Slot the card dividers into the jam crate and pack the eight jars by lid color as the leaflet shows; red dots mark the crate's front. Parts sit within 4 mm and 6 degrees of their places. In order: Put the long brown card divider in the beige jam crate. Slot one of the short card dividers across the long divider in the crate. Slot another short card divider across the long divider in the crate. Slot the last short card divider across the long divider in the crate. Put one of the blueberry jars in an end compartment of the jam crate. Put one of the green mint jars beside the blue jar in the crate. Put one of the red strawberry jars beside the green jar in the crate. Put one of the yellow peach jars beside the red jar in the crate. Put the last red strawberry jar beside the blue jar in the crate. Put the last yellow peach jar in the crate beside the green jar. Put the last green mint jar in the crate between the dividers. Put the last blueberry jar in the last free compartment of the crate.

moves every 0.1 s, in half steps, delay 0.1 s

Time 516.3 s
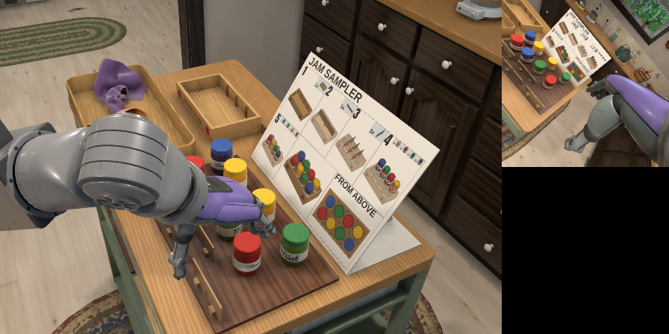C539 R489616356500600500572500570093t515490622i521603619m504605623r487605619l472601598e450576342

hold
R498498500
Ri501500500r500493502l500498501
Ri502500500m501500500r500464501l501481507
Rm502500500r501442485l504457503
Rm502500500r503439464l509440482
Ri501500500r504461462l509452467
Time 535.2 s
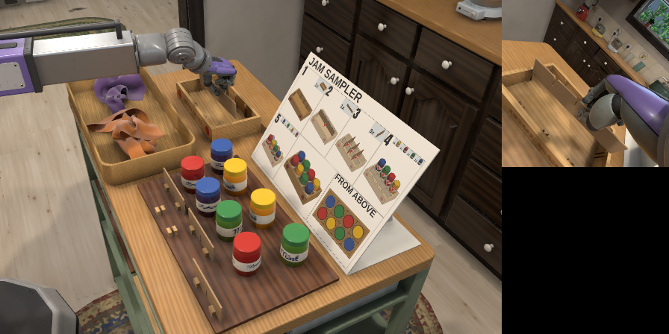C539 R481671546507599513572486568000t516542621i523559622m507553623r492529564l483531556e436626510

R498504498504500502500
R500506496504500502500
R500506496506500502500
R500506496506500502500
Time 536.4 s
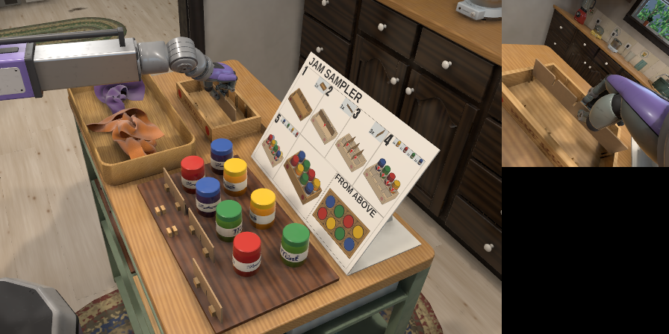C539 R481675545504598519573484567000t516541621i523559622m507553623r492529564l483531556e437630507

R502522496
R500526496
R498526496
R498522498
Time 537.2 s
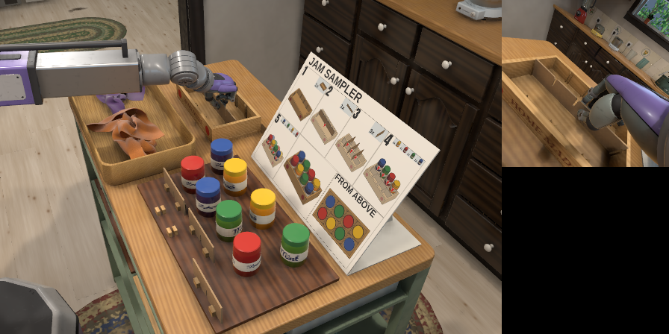C539 R481682545504598521573483567000t516542621i523559622m505553623r492529564l483531556e438636507

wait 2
Rt499504498i500498499m500496498
R500500498t501500500i501500500m500501500r499500500
Rt500499500i500501500r500500501
Ri500501500m500501500r501500500
Rt499499500i500501500m500501500r500500499
Rt499499500i500502500m500501500r500500499
Rt499494500i500505501m500505500r499500500l500500501
Rt499495500i500502501m500503500r500500503l500500502
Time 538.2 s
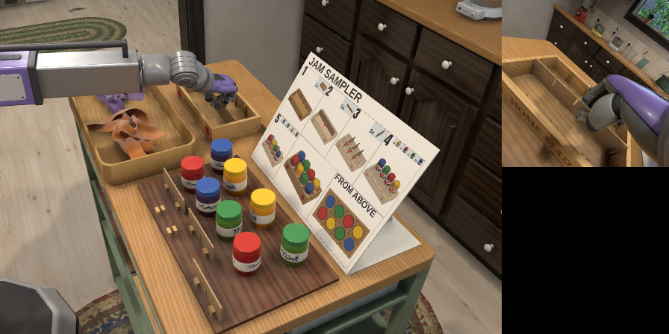C539 R481682545503598521573483567004t516540622i523561622m505555623r493529565l483531557e438636507

R500480500t499494500i500505501m500507500r499501507
R500458500i500504500l500500505
R495438492498500498500i500503500m501504500r499502508l500500509
R491432483r500502507l499500509
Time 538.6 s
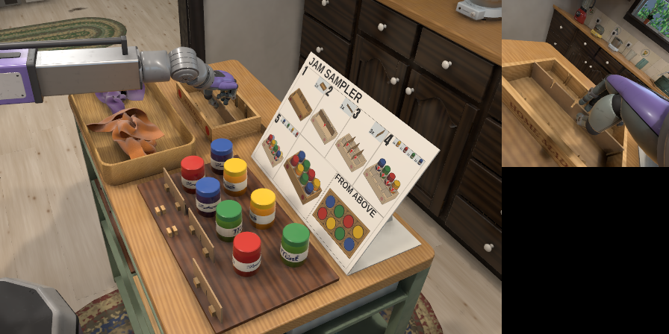C539 R481676545504598520573484567016t515533622i523567623m505562623r492530571l483531560e437630507

R487440463496502496500i500499500r500501504l499501508
R485456441494506494500r500501502
R481468417489508491500i500498500r500500501
R476478400487508489500i500497500l500501502
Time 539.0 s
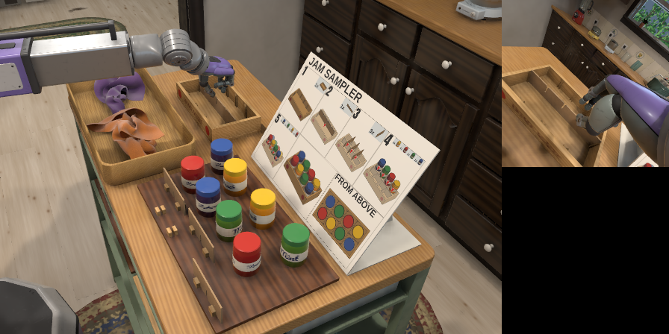C539 R479666536507598516574484565017t515533622i523567623m506563623r492531577l482532569e432622499

R475484390485510487500
R477490389483510487500i500498500
R477496387483510487500
R477500385483510489500
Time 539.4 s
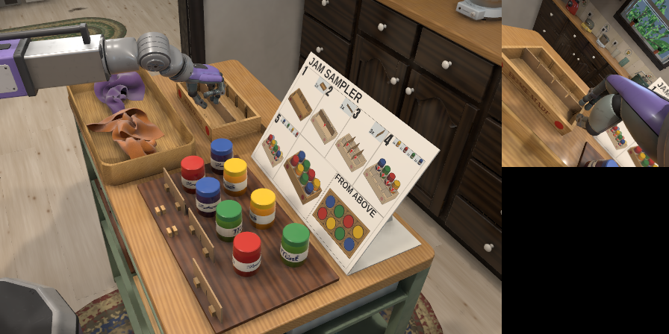C539 R475663513517598505577483562016t515533622i523564623m506563623r492531578l482532570e421620485

R477502387483510489500
R477502391483510489500
R478502393483510489500
R478504393483510489500
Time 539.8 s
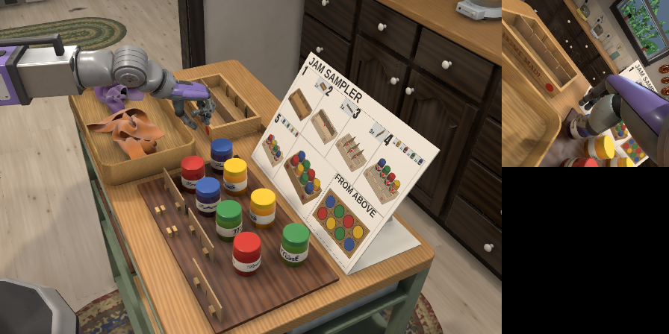C539 R470663489525597493580483558016t515533622i523563623m506563623r492531578l482532570e412620471

R477504391481510489500
R475504392481510489500
R476506396483510491500
R480510403485508491500
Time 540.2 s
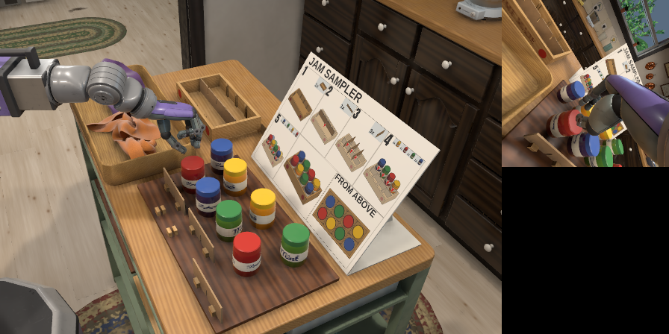C539 R466664466532593480582484554016t515533622i523563623m506563623r492531578l482532570e403622459

R486520423490506495500
R490528445494504496500
R494534468
R495538486
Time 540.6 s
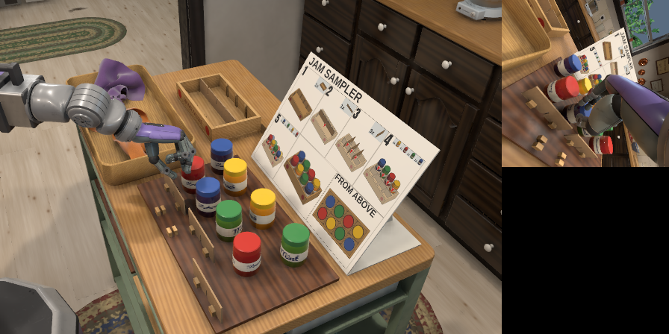C539 R463668452534590473584484552015t515533622i523563623m506563623r492531578l482532570e400628451

R498526498
R498510500
hold
hold
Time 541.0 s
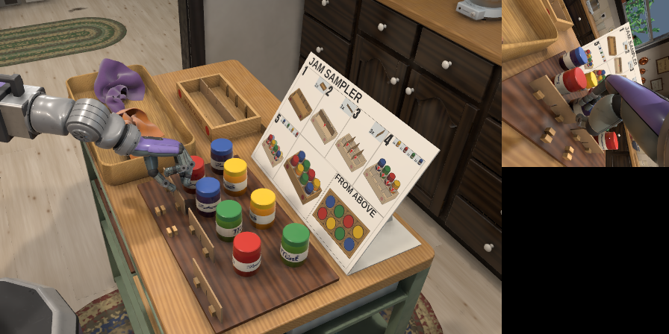C539 R463673451534590473584484552015t515533622i523563623m506563623r492531578l482532570e399630451

hold
hold
R500500502
R500500504
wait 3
R498518500
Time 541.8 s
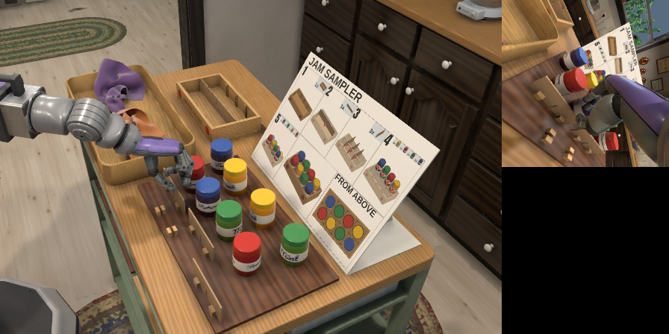C539 R463673451534590473584484552015t515533622i523563623m506563623r492531578l482532570e400630451

R496534498
R498540500
R500532500
R500520500
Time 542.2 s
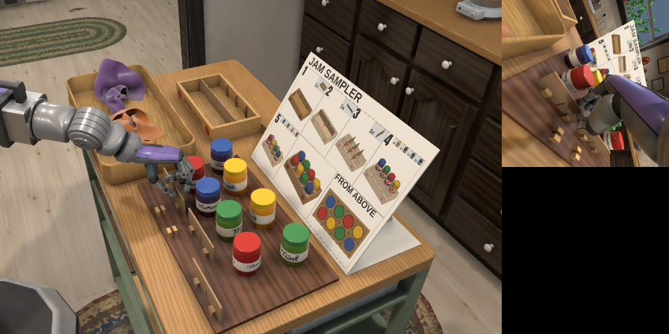C539 R463680451534590473584484552015t515533622i523563623m506563623r492531578l482532570e399636451

hold
hold
hold
Rt500502500i500495499m500496499
Rt500504501i500494499m500494500
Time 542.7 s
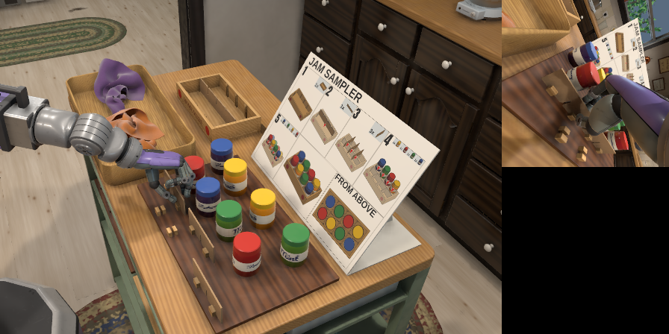C539 R463681451534590473584484552014t515533622i523563623m506562623r492531578l482532570e399637451

hold
Rt500504500m500495500
Rt500505500i500496499m500495500
Rt500505500m500494500
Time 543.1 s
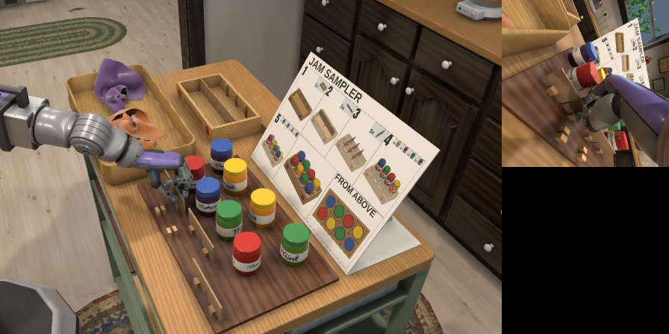C539 R463681451534590473584484552003t515538622i523557622m506555623r492531578l482532570e399637451

Rt500505500i500496499
Rt500502499m500498499
Rt501507497i500499500m499496498r500500499l501500499
Rt501512494i499497499m499494496r500499496l501499497
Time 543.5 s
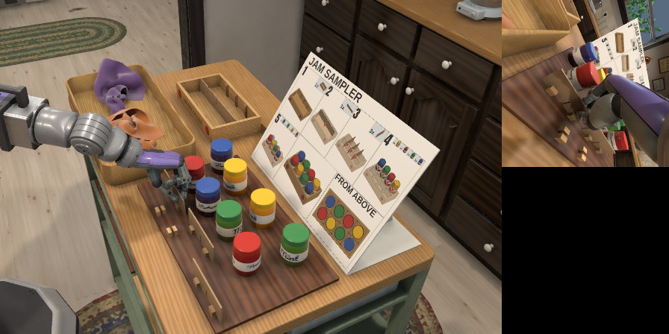C539 R463681451534590473584484552000t515539622i524555621m506553623r492531578l482532570e399637451

Rt502516493i499495498m499492496l502499496
Rt501514494r500499496l502499496
Rr500499496l502500496
Rr500499496l501499496
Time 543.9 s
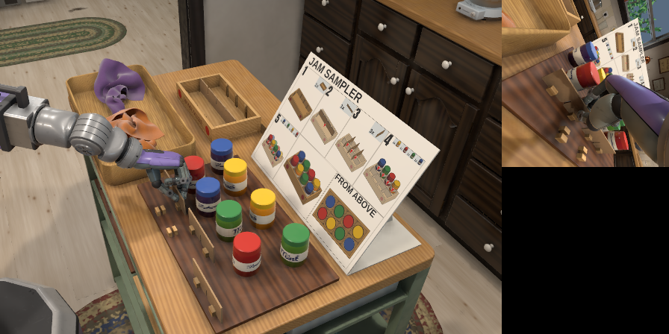C539 R463681451534590473584484552000t515540622i524554621m506553623r492530573l483531564e399637451

Rr500499496l501499496
Rr500499496l501499496
Rr500499496
Rr500499496l500500498
Rr500499496l500501498
hold
Rr500500497l500501499
hold
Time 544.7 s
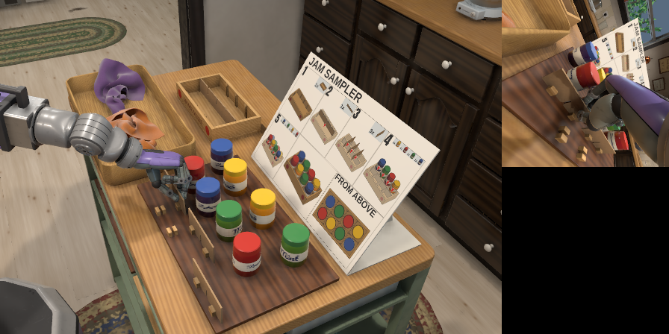C539 R463681451534590473584484552000t515540622i524554621m506553623r492528566l483531557e399637451

hold
R498480502r500501497l501500500
R498456500
R498430500498498500500
R498416500498496500500
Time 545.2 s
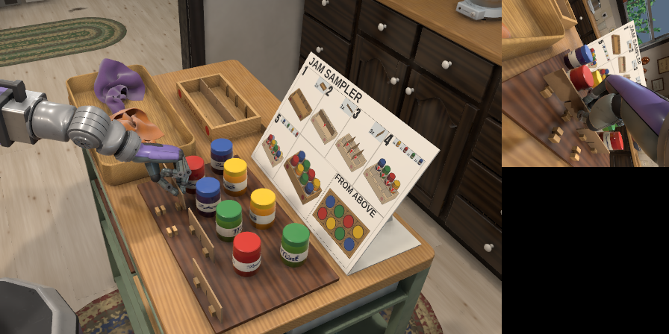C539 R463673451534590473583484553000t515540622i524554621m506553623r493529564l483531557e399631451

R500414504498490500500
R503424510498486500500
R507442534498480500500
R511458561498474502500
